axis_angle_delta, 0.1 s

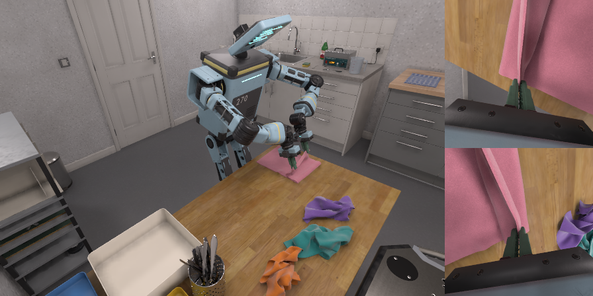R 450 -20 818, 42 0 -91, 91 0 42, 4. L 425 170 818, 43 0 -91, -91 0 -43, 4. Base. Camera 941 -1040 1651, -60 58 -54, 71 70 -4

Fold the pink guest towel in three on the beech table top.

right position: 3.0 0.1 3.1; rotation: 0.02 1.00 0.02 2.0; gripper: 0.0
left position: 3.4 0.1 3.0; rotation: 0.05 1.00 0.01 2.5; gripper: 0.0
base: 0.0 0.0 0.0
